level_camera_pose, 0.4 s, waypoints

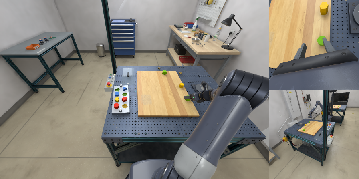R 428 596 561, -21 73 65, 95 1 30, 60. Base. Head 0 43. Camera 691, 0 68 73, 100 0 0
R607649390479573565595501530060 B500500500 E500500

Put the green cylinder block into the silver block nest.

R615649389482573566597500526060
